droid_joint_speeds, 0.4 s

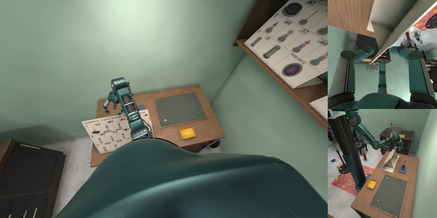R joints -5 31 98 14 -98 -145, 537 145 1115, -18 51 -84, -94 16 30, 44, tips 0 -31 153, 26 15 153, -26 15 153. Torso joints 834. Base. Camera 99 -24 1714, 48 -19 -86, -36 -93 0

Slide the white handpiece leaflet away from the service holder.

[-0.02, -0.09, 0.03, -0.01, 0.06, 0.00, 0.70, 0.000, 0.000, 0.000, 0.000, 0.000, 0.000, 0.000, 0.000, 0.000, 0.000, 0.000, 0.000, 0.000]
